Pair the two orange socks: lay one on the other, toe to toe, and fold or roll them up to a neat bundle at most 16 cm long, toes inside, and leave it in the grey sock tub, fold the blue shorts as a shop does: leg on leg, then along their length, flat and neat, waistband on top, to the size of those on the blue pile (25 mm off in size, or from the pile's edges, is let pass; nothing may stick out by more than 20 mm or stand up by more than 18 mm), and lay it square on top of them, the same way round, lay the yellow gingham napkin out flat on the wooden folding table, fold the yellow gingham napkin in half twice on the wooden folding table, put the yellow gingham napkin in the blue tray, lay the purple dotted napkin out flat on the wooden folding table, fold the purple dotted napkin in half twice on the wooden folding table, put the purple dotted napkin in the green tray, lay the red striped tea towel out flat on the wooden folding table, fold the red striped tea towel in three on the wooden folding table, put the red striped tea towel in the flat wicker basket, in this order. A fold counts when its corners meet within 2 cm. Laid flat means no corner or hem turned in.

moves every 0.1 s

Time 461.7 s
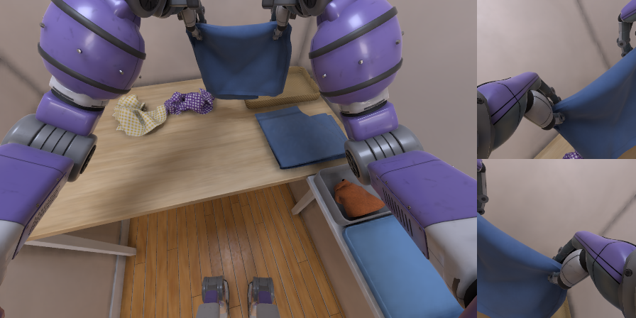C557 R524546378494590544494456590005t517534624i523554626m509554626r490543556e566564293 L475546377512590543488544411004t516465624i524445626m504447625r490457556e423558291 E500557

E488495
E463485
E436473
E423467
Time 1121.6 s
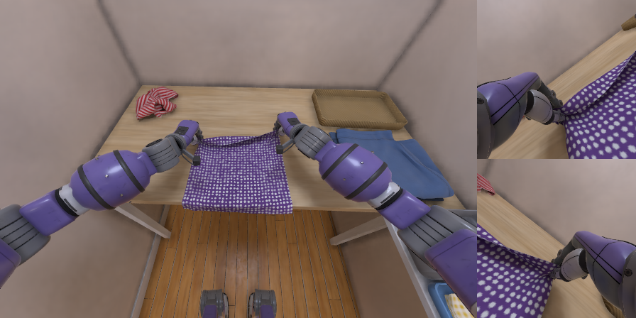C554 R538617367492590543484456588000t513542625i524549625m505552626r490543555e591581264 L463617357507590543486544411000t516463626i525451625m508450627r490457556e403575261 E500554

hold
hold
hold
hold
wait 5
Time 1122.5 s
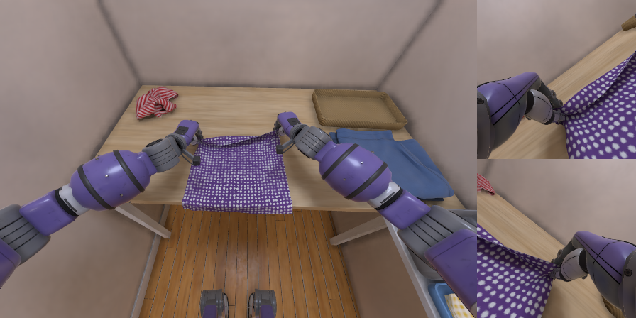C554 R538617367492590543484456588000t513542625i524549625m505552626r490543555e591581264 L463617357507590543486544411000t516463626i525451625m508450627r490457556e403575261 E500554

hold
hold
hold
hold
hold
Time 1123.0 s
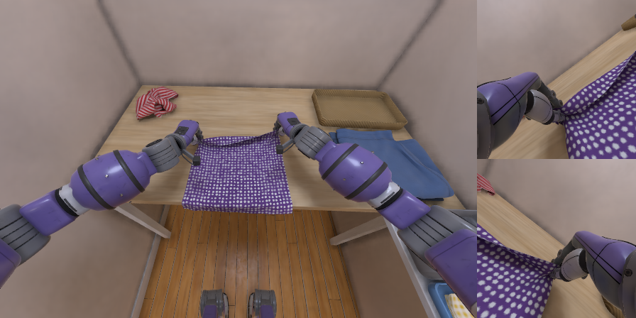C554 R538617367492590543484456588000t513542625i524549625m505552626r490543555e591581264 L463617357507590543486544411000t516463626i525451625m508450627r490457556e403575261 E500554

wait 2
R500501502498500500500 L500501502498500500500
R500503503495500499500 L500501505495500501500
R500504506492500498500 L499502509492500501500
R500506507490500498500 L499504512490500502500
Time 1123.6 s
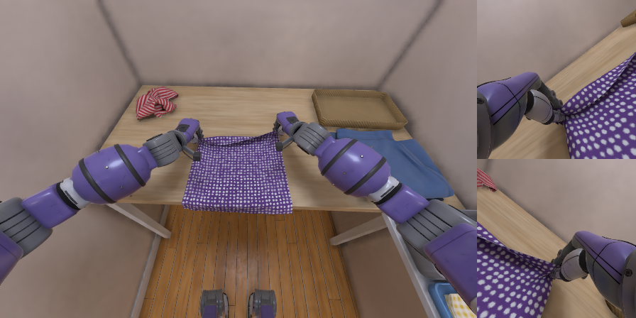C554 R538618368493593537483462591000t513542625i524549625m505552626r490543555e591579267 L463618359506593537485538409000t516463626i525451625m508450627r490457556e403573265 E500554

R500506508490500499500 L499505512489500502500
R501506507490500499500 L500504512490501502500
R501504505491500498500 L499503510492501501500
R500502504493500498500 L499502507494500501500
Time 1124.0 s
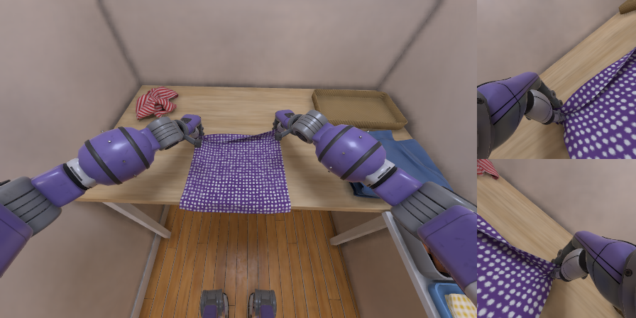C554 R538620370495597523483476596000t513542625i524549625m505552627r490543555e588575274 L462620363504597524484524404000t516463626i525451625m508450627r490457556e406569272 E500554

R500502502 L499501503496500501500
R500500501
hold
hold
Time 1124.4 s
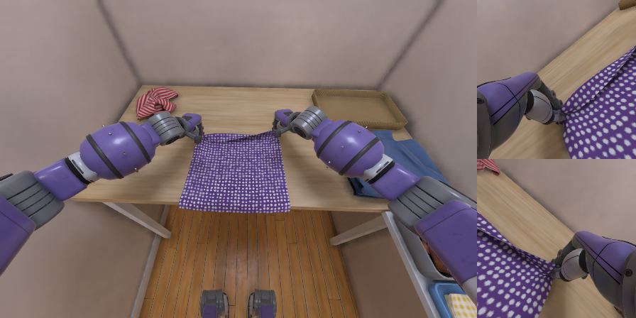C554 R538621371496598520482479596000t513542625i524549625m505552627r490543555e587574275 L462620364503598520483520404000t516463626i525451625m508450627r490457556e407568274 E500554

hold
hold
hold
hold
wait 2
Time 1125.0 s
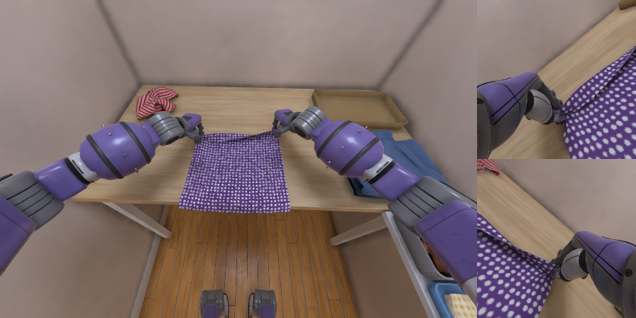C554 R538621371496598520482479596000t513542625i524549625m505552627r490543555e587574275 L462620364503598520483520404000t516463626i525451625m508450627r490457556e407568274 E500554

hold
hold
L500501497t501484494i497505498m498506496r500500501
L499501494t500501499i500490502m499491500r500501504
L498501492t499521500i501473502m499472500r500501505
